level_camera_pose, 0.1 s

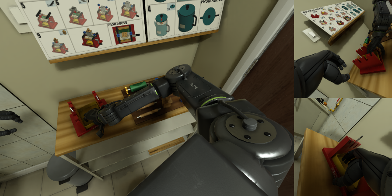R -265 571 317, -21 97 11, -90 -24 36, 57, tips 13 5 104, 17 75 105, 4 73 105, -11 73 103, -24 75 91. L -461 406 215, 16 89 42, -33 46 -83, 20, tips 12 -23 104, 18 -56 105, 3 -55 105, -10 -56 102, -23 -58 92. Base. Head -38 50. Camera 605, 0 76 65, 100 0 0
R434643329479597511410476536057t500500500i500500500m500500500r500500500l500500500 L385601304516589542467546417020t500500500i500500500m500500500r500500500l500500500 B500500500 E500500

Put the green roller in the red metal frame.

R434643329479597511410476536058t500499500i500499500m500501500r501503500l500501500 L385601304516589542467545417020r500499500l500499500
